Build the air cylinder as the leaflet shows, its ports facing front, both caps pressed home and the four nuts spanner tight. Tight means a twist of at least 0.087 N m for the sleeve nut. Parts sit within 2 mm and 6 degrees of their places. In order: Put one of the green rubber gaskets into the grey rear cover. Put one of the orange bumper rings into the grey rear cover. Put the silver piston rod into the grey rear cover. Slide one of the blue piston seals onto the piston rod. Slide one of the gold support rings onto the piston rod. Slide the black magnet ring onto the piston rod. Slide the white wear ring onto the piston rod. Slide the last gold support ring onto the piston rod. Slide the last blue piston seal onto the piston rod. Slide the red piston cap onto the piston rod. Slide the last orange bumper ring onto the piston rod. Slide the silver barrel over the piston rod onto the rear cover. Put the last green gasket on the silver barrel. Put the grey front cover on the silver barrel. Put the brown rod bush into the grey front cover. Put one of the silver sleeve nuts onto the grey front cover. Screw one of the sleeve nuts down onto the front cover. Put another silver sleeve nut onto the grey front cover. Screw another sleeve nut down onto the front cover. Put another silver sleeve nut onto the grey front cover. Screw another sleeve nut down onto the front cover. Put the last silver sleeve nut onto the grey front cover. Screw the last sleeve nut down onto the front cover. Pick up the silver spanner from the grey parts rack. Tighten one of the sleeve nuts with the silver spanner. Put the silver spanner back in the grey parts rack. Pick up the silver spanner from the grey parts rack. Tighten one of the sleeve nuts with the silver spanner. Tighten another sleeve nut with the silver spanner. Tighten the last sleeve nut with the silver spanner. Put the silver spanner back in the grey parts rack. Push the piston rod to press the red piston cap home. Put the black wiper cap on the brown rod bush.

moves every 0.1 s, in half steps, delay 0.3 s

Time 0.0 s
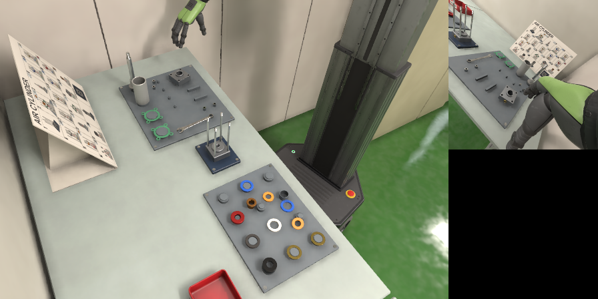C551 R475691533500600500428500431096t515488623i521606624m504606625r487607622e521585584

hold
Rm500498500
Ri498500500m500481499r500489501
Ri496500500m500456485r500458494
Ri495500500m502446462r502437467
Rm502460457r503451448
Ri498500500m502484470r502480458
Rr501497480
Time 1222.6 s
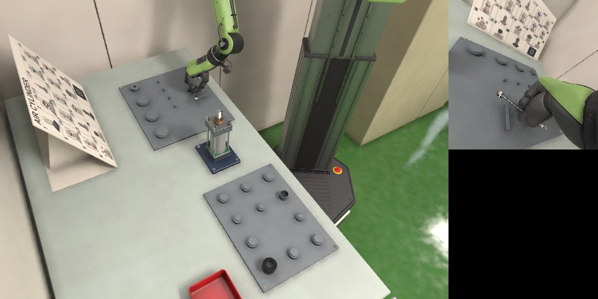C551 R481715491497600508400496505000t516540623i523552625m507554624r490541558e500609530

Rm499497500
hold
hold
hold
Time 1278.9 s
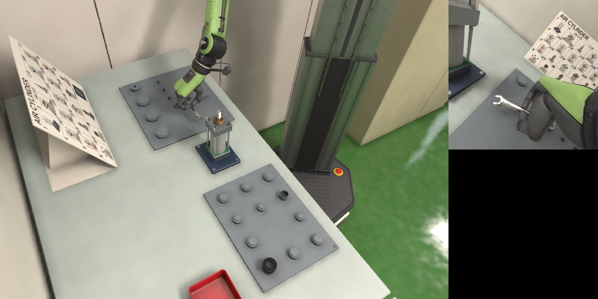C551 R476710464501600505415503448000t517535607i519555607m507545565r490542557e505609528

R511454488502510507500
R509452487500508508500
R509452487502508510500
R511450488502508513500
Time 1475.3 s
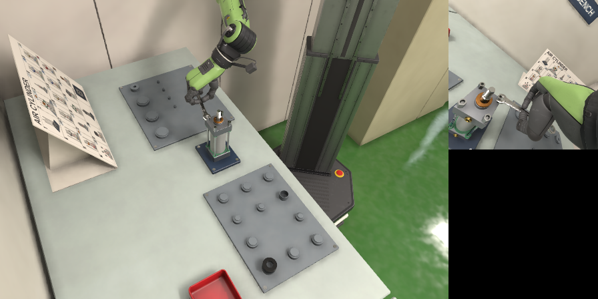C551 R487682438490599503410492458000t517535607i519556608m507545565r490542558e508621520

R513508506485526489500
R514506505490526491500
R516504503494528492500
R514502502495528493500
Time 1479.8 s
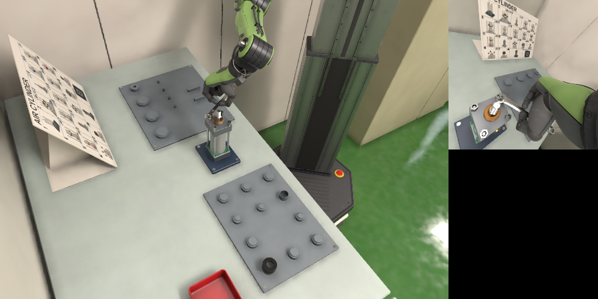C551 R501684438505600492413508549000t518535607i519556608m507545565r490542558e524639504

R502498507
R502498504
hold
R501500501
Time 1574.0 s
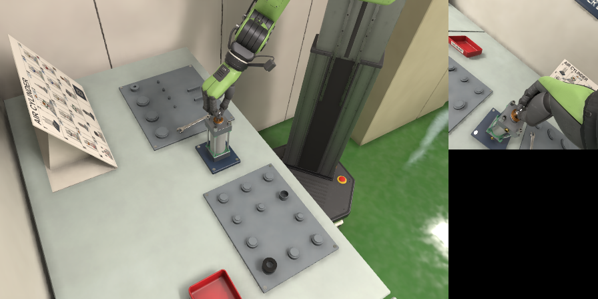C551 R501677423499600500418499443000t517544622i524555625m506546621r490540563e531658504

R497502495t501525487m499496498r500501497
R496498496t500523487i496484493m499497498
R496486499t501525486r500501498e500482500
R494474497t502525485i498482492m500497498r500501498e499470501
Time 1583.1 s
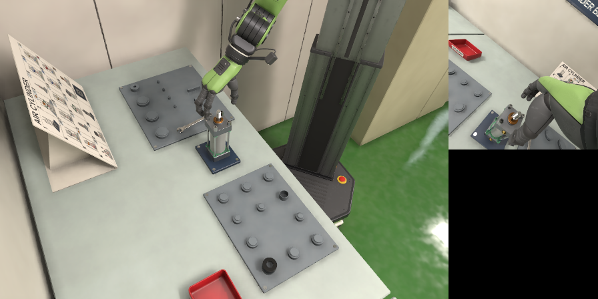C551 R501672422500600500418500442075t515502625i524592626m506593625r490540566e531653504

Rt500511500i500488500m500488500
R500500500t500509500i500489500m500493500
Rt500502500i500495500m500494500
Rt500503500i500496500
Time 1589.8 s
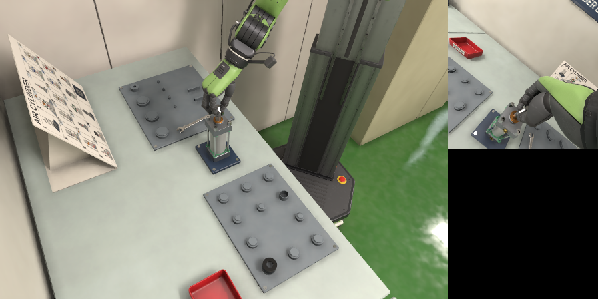C551 R500674422499600500419499442004t514538624i523556624m506559626r490543556e531655504

R503492500t501509497i499498499m499493497
R503490500t501508497e501494496
Rt501510497i499497499m500491496
Rt501511496i499496498m500490495
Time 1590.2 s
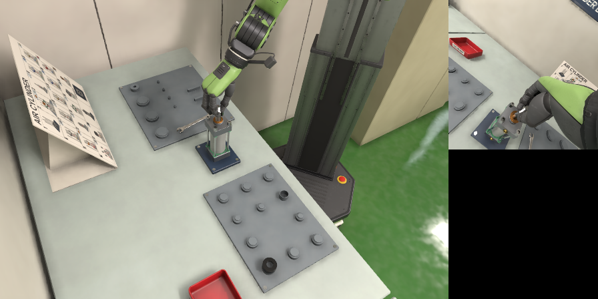C551 R501674422500600500419500442005t514538624i523557625m507560626r490543556e531655504

Rt501512496i499495498
hold
Rt502514495m499489495
hold
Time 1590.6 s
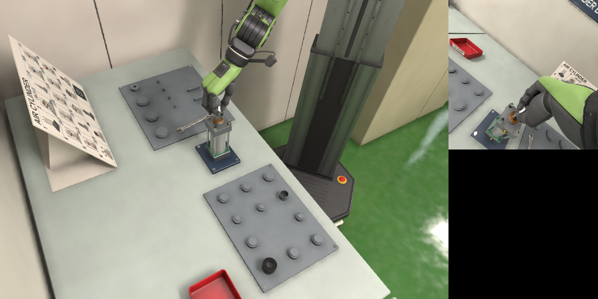C551 R501673422500600500419500442005t514538624i523557624m506559626r490543556e531654504

R501494499
R501492499e500494497
Ri499495498
hold
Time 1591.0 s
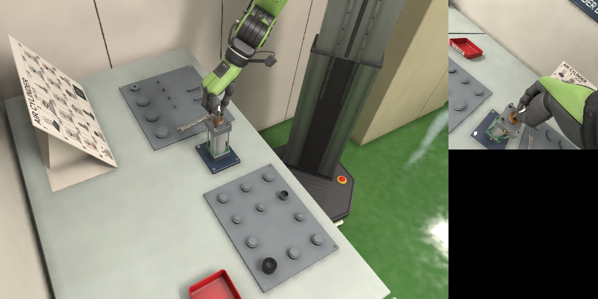C551 R501673422500600500419500442004t514538624i523557624m505559626r490543556e531654504

Rt501511496m501495498
Rm501500500
Rt501509497
Rt500508497m500501501
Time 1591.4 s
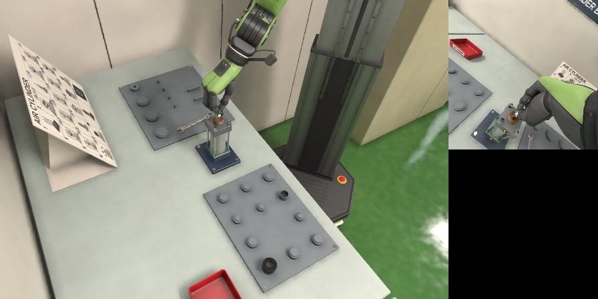C551 R501673423500600500419499442000t516544622i523556624m505551622r490543556e531654504

R501496499t500507497
R500494497t500505498i500497499m500502501e500494497
R500494497t500504499
hold
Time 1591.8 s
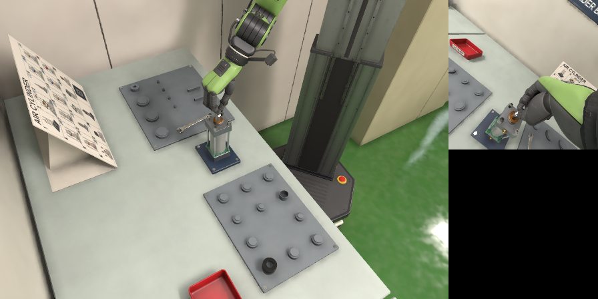C551 R501672423500600500419500442000t516544623i523556624m506551623r490543556e531654504

Rt500504499i499498500
Rt500503499m501501501
Rt499502499i500499500m501502501r500500501
Rt499501500r500499502
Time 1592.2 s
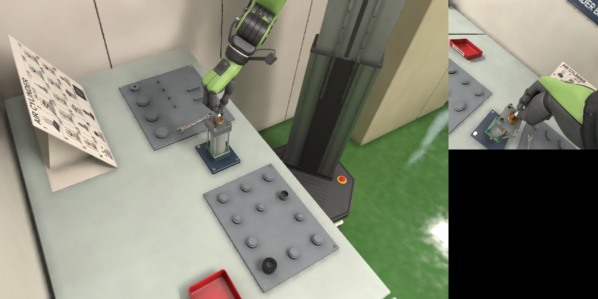C551 R501672423500600500419500442000t516543623i523556624m506552623r490543556e531653504

Rt499501500i500499500r500499503
R501502499t499500500m500503502r500499503
R501508499t500499500i499500500r500499503e500508497
Rr500499503
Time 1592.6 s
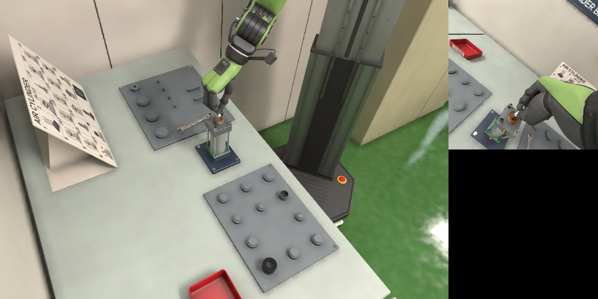C551 R501672423500600500419500442000t515542624i524556625m506552624r490542558e531653504

R501504499t500497500m500501500
Rr500499502
Rt500500501m500499500
Rt501503500i501499500r500500501
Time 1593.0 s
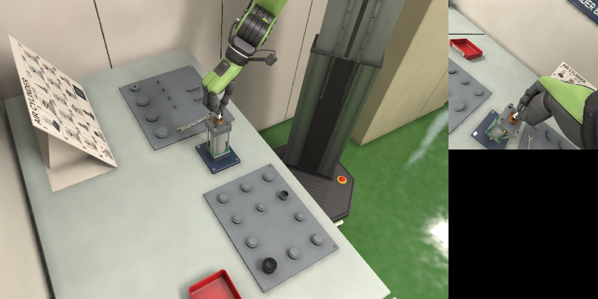C551 R501672422499600500419499442000t515542623i523556625m506555625r490541561e531654504

Rt501506498i500498499m500497499r500501499
R500506500t501504499i500499500m500498499r500501498
R500512500t500502499e501510499
R500514500t500501500e501512499
Rt500501500i500501500r500500501
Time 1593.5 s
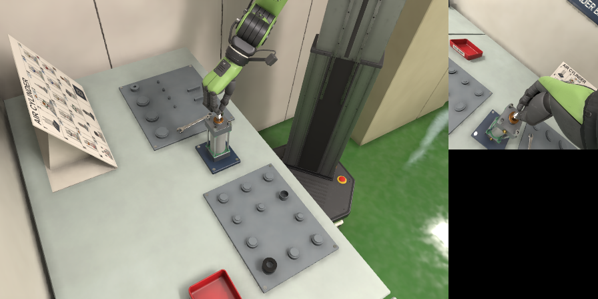C551 R501672422500600500419499442000t515541624i523555625m506556626r490541563e531654504

R499512499t500500501m500499499r500499501
Rr500499502
Rm500499500
hold
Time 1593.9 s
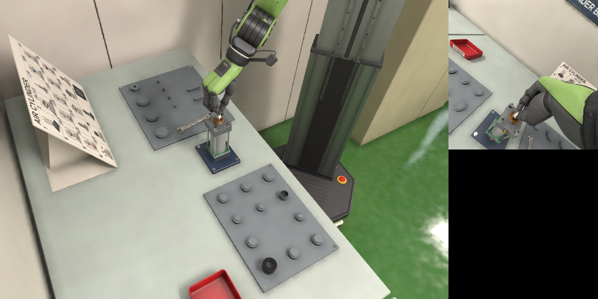C551 R501673422499600499419499442000t515541624i523555625m506556625r490541562e531655504

R499510499t501499500i500501501r500500501
R499500499e501490501
R499490499r500500501e501478501
R499482499e501474501
R500484500t500498500e501484501
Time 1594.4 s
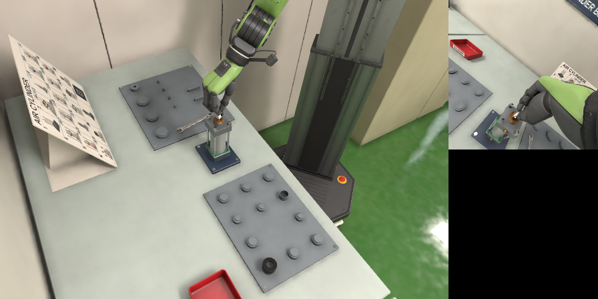C551 R501673422499600500419499442001t515541624i523556625m506556626r490540564e531655504

R501496501i501499500m500501500r500500502
Rt500498500
hold
hold
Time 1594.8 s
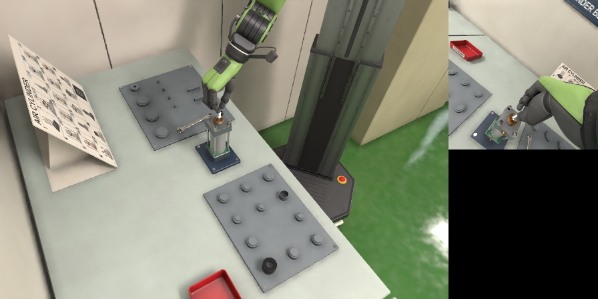C551 R501670422500600500419500442002t515539624i523556626m506555625r490540565e531651504

R500498500
Rt500496501i500505501m500498499
Rt499483503i500520504m499490488
Rt500468502i496534502m499484469
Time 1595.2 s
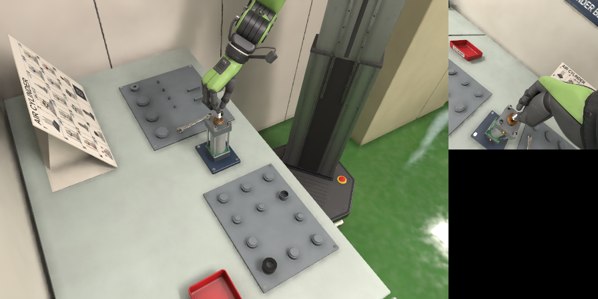C551 R501670422500600500419500442003t515538624i524556626m506556625r490540566e532651504

Rt500458498i493539497m500489460
Rt501467496i494529495m501499465
Rt500480496i494516496
hold
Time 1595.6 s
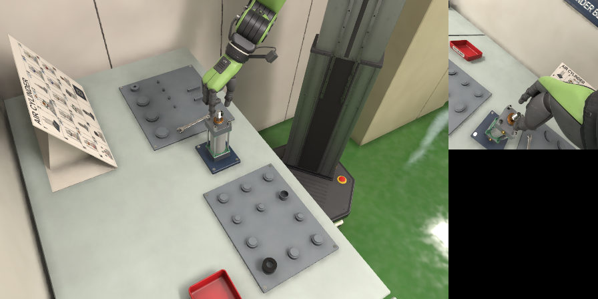C551 R501670422500600500419500442042t515507627i521590628m505540594r490540566e531651504

Rm500501498
Rt500502501i499498501
R500502500501502499500t500510501i500490501
R497502500t500512501i500488501
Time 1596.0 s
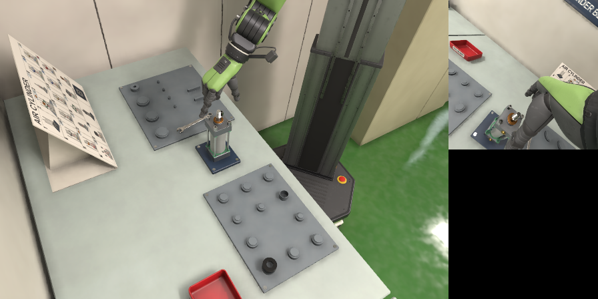C551 R501670422500600500419500442071t515488623i515604624m506543575r490540566e531651504

R497504500t500513501i500488500
R500504500i500489500
R500506500i500489500
R500504500t500503498i500488500
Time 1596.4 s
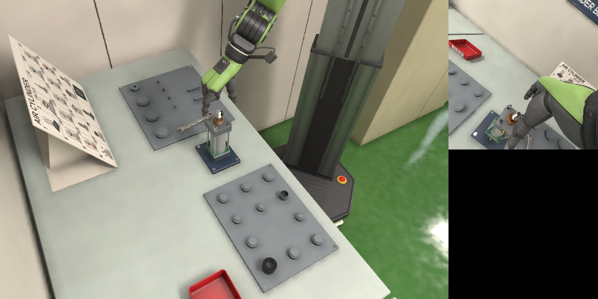C551 R500671422500600500418500443052t515500626i515591626m506544574r490540566e531651504

R500504500t500508499i500488500
Rt500510500i500488500
Rt500511500i500494500
Rt500511500i500494500
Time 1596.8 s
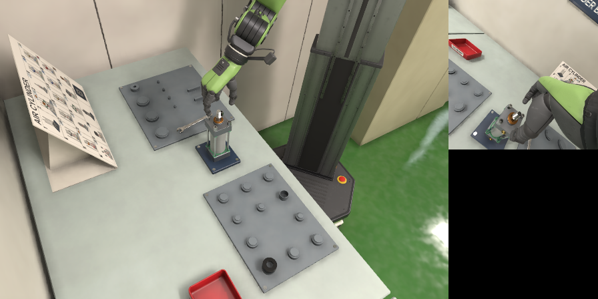C551 R500672422500600500418500443040t515506625i515578626m506544574r490540566e531651504

Rt500510500i500496500
R500506500t500510500e500506500
R500518500t500503499i500493498m500500499r500500499e500518500
R500528500t500501500i500499500m501500500r500499500e500530500
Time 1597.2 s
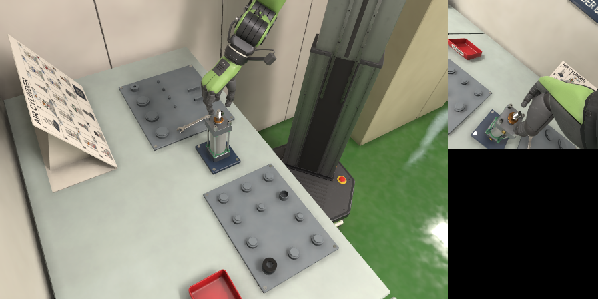C551 R500672422500600500418500442020t515521625i515568626m506543574r490540566e532651504

R500528500t500502500i500498500r500499500e500530500
Rt501510498i501492498m500500499r500500499
R501502499t500502500i500501500m499500500r500501500
Rt500500501
